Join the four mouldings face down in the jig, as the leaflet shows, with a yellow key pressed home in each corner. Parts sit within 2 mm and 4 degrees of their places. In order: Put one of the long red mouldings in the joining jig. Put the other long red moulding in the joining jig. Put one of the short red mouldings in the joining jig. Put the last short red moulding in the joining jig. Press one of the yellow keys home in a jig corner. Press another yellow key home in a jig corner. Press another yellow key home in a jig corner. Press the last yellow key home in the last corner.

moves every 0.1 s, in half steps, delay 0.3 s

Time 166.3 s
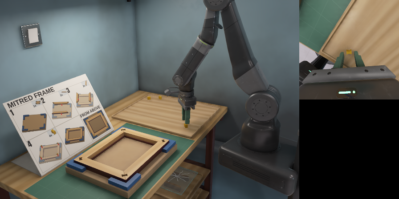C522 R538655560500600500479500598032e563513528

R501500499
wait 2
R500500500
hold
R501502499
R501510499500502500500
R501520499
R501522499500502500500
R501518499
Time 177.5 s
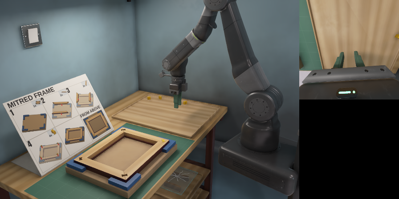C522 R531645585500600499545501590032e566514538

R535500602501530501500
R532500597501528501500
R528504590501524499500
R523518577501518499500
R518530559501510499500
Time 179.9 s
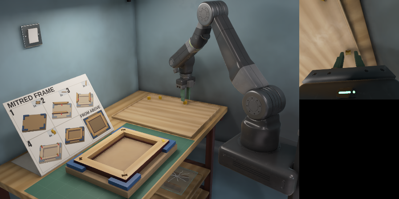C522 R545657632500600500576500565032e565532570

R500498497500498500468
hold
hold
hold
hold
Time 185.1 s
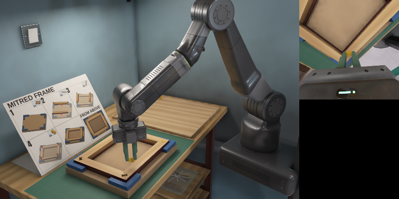C522 R479643462501600501597499524017e548523479

R497516492
hold
hold
hold
hold
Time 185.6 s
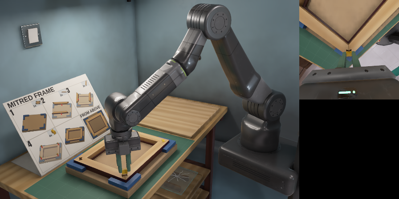C522 R475646452500600500597500523017e544528472

hold
R502498504
hold
hold
R501500501
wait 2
R501500501
R501506501
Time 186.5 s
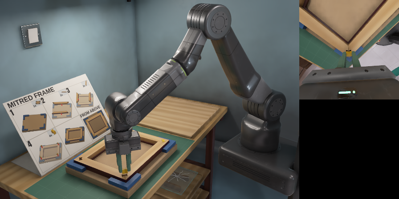C522 R475646452500600500597500524017e544528472

R500510500
R500512500
R500510500
R501510501
R501510501
R501508501
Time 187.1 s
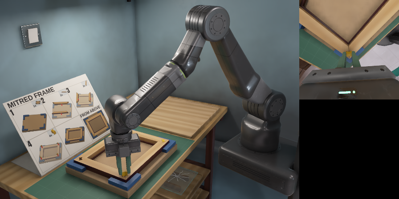C522 R475648452500600500597500524017e543529471

hold
hold
hold
R501498501500500500515
R501498501500500500507
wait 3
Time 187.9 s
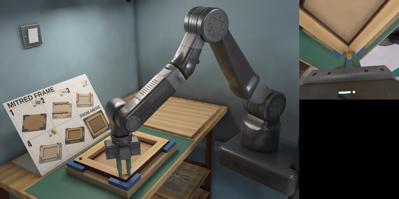C522 R475650452500600500597500524017e542530471

hold
R503496500
R501488499
R501484499500500500476
hold
R501496501
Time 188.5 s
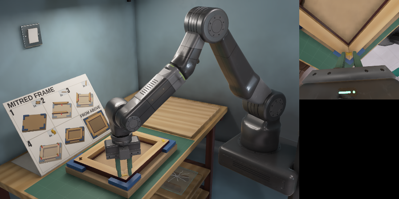C522 R475650452500600500597500523024e542530471

hold
R501500501
R503506500
R503512500
R501512501
R501510501
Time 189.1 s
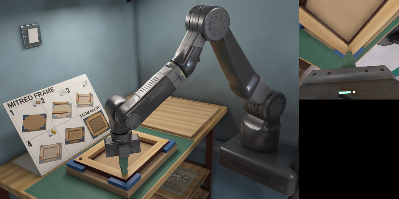C522 R475648452500600500597500524000e543529471

R501510501
R501510501
hold
hold
R503488506
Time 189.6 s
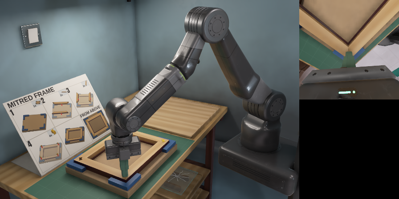C522 R475650452500600500597500524000e542530470

R505466513500500500532
R508456532499502501500
R513462553500504500500
R516480579500508500500
R519496596500512500500
R522504607500518500500
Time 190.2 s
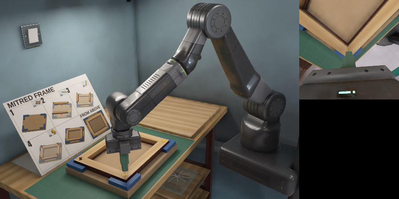C522 R476645455500600500597500523000e545527473

R522504610500522500500
R520504610500522500500
R518502608501524499500
R519502604501524499500
R522502601501524501500
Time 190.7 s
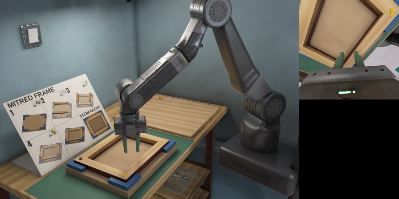C522 R480643480500600500600500510032e548521486

R522500601501524501500
R521498603500524500500
R521498606500524500500
R524498608503524500500
R522500610503524500500
